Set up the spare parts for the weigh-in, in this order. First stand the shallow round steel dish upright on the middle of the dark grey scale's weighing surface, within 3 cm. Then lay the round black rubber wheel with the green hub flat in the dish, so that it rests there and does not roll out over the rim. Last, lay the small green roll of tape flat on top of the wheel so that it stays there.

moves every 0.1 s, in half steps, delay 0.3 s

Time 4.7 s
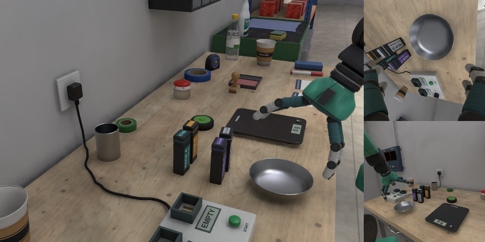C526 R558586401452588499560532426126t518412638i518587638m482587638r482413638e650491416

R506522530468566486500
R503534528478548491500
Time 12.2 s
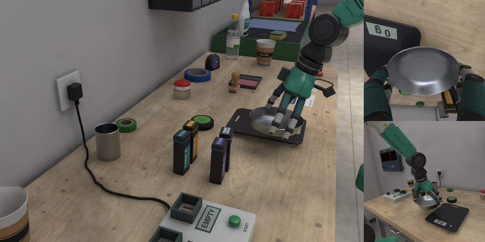C526 R565598456467594507478499402126t519428646i518570647m482571647r482426646e636492421

R495500573500540500500
R495504573501536502500
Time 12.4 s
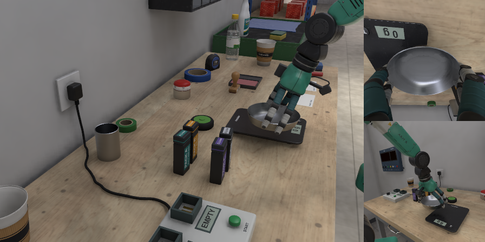C526 R564598463468594512465500406126t519428646i518570647m482571647r482426646e634492423

R495508567503532501500t499513503i501483504m501475505r501529506
R497514552503524501500
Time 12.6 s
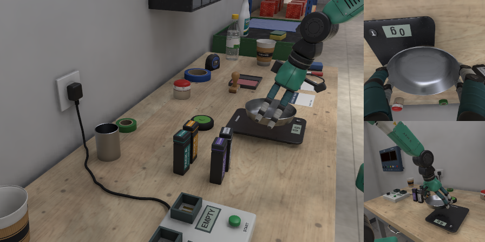C526 R564598470470594516453500412126t519428646i518570647m482571647r482426646e631493425

R498518530502514499500
R501516515500506500500
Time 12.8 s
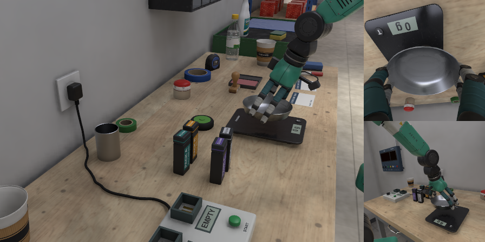C526 R564599477472594519443500418126t519428646i518570647m482571647r482426646e629494428

R499508504
hold
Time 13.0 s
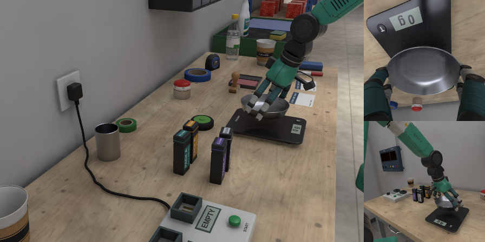C526 R563601481473594521438500422125t519429646i518570647m482571647r482427646e626494431

hold
hold
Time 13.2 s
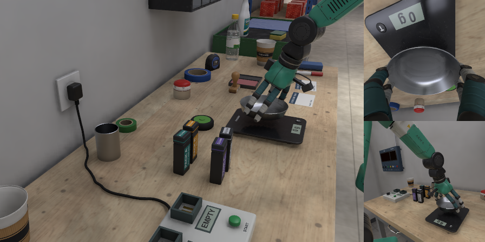C526 R563602482473594522437500422125t519429646i518570647m482571647r482427646e626495431

R500514500
R500526500
R499534498
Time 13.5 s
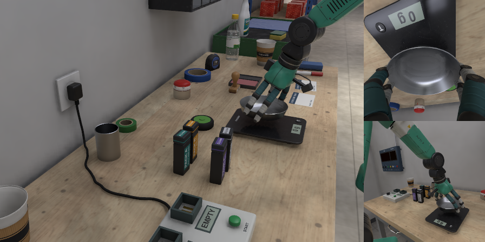C526 R563602482473594522438500422125t519429646i518570647m482571647r482427646e626495431

R499526498
R499520498
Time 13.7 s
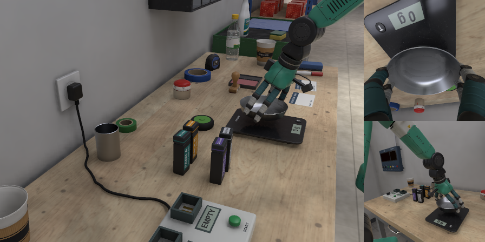C526 R563603482473594522438500422125t519429646i518570647m482571647r482427646e624495433

R498514501
hold
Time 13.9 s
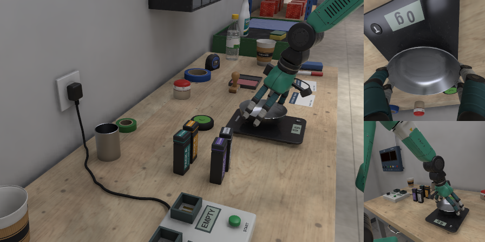C526 R563606482473594522438500422125t519429646i518570647m482571647r482427646e623496434

R500504500500502500500
hold
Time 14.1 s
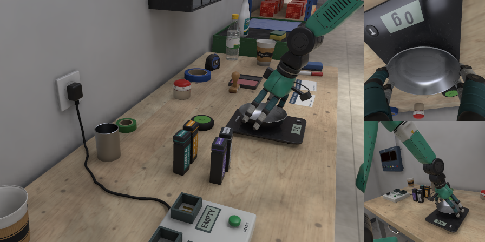C526 R563608481473594522438500422125t519429646i518570647m482571647r482427646e622496435

hold
hold
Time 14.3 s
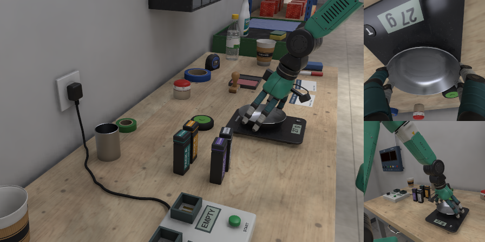C526 R563609482473594522438500422125t518429646i518570647m482571647r482427646e621496435

Rt500506502i500492502m500487503r500514504
Rt500499500i500500501m500500501r500500501
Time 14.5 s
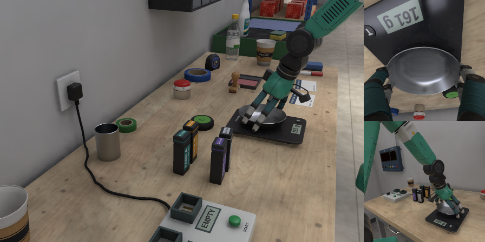C526 R563609482473594522437500422125t518429646i518570647m482571647r482427646e621496435

Rt500498500i500502500m500502500r500498499
Rt500496500i500503500m500503500r500496499
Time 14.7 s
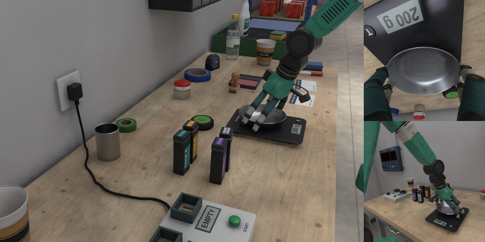C526 R563609482473594522437500422125t518429646i518570647m482571647r482427646e621496435

Rt500491496i500508496m500509495r500491495
Rt500488494i500511494m500512493r500488493
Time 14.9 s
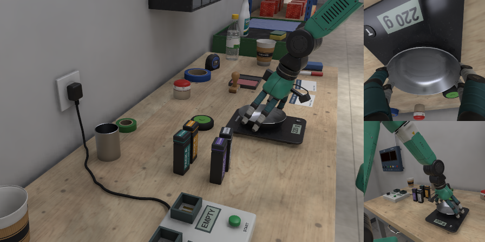C526 R563609482473594522437500422126t518428646i518573646m482573646r482425646e621496435

Rt500490494i500511494m500509495r500493496
Rt500496497i500505497m500504497r500498498
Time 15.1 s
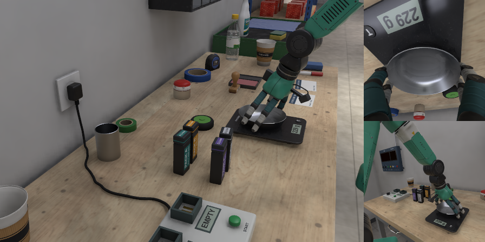C526 R563609481473594522437500422126t518425645i518575646m482575646r482423645e621496435

Rt500501500i500501499
Rm500499500
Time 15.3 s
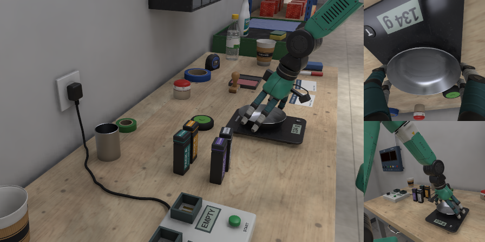C526 R563609481473594522437500422126t518417641i518582642m482582642r482416641e621496435

Rt500501501
hold
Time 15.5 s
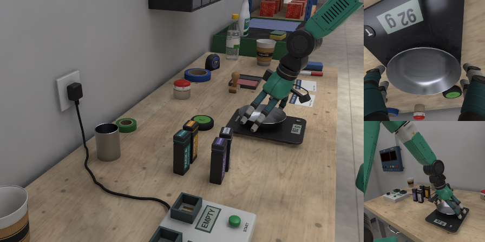C526 R563609482473594522437500422126t518415639i518585640m482584640r482415640e621496435

hold
hold
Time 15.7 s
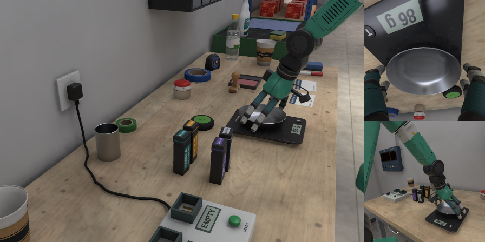C526 R563609482473594522437500422126t518416640i518584640m482584640r482416640e621496435

R500470500t500511506i500489506m500490506r500511506
R494438500500498500500
R473418501503494501500t500510505i500489505m500489505r500511505
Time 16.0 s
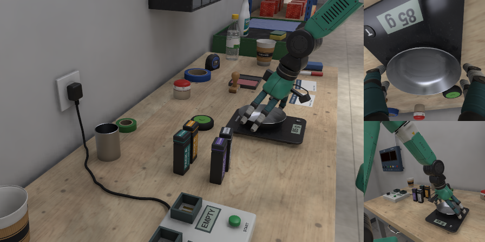C526 R563609482473594522437500422126t518416640i518584640m482584640r482416640e621496435

R446426502503492503500t500507502i500490503m500489503r500509503
R415452506503488503500i500486501m500488501r500515501
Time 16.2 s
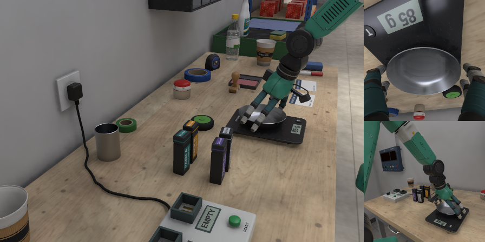C526 R563606482473594522437500422126t518421643i518580643m482580643r482420643e624495432

R398478505502486506500t500504500i500487500m500487500
R392502505502486506500t500505500i500488500m500489500r500512500
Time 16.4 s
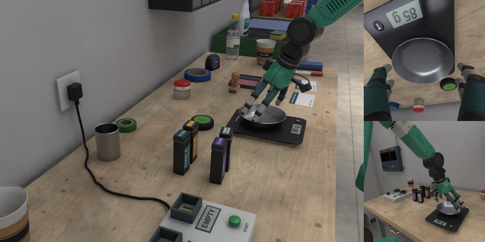C526 R560598482472593522439500421126t518427646i518574646m482574646r482427646e625495430

R392512505504488507500t500509500i500490500m500489500r500510500
R400516504504488505500t500510500i500495500m500495500r500505500
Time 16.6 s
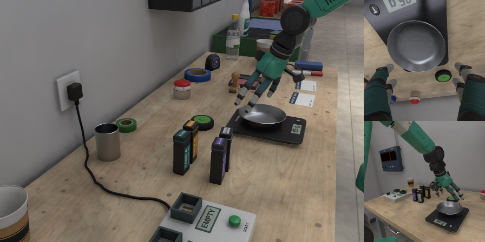C526 R551593482470593522442501418119t518431647i518565647m482566647r482435647e621496432

R408520504502490506500t500509500i500495500m500495500r500505500
R426522506502492506500t500509500
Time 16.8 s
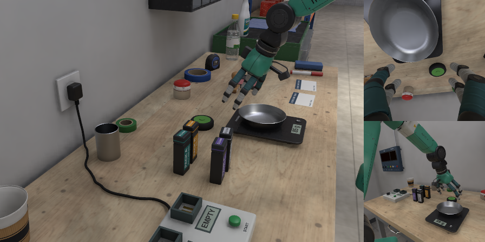C526 R540594483467592521446500416109t518434647i518558647m482559647r482442647e614499435

R442524505t500499500i500494500m500495500r500505500
R463522504501496504500t500505501i500486500m500485500r500514500
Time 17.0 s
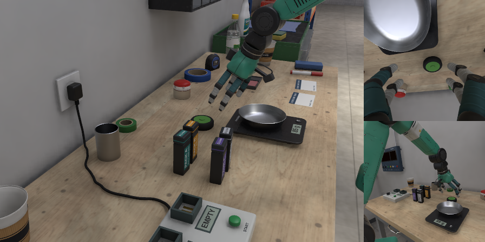C526 R530595483465591521449500414098t518441647i518554647m482555647r482446647e607502437

R480520503t500499500i500498500m500498500r500502500
R492512503t500509500i500492500m500491500r500508500
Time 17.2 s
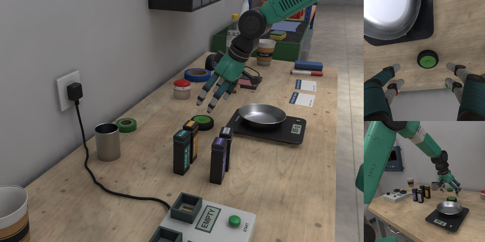C526 R523598484464591521451500413091t518446647i518553647m482553647r482447647e603504439

Rt500502499i500508500m500507500r500493500
Rt500501499i500506500m500506500
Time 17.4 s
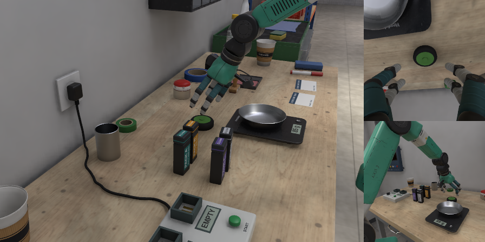C526 R519600484463590520452500412084t518446648i518545647m482546647r482454647e600506440

R500500500
hold
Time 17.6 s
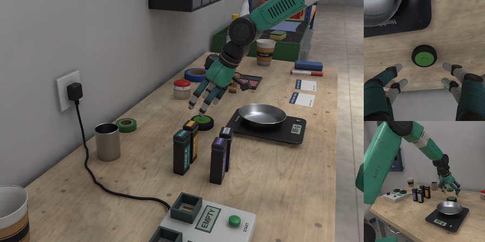C526 R519601484462590520452500412080t518449647i518545647m482545647r482455647e600506440

hold
hold
